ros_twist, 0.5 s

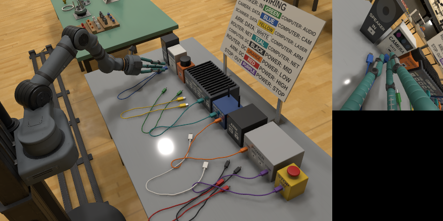R 682 363 55, 91 -1 -42, 42 0 91, 21. Base. Camera 241 -908 963, 23 70 -67, 90 -42 -12

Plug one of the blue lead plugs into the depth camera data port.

twist: {linear: {x: 0.019, y: 0.003, z: -0.001}, angular: {x: 0.00, y: 0.00, z: 0.00}}
gripper: {position: 0.010}
cmd_vel: {linear: {x: 0.000, y: 0.000}, angular: {z: 0.000}}
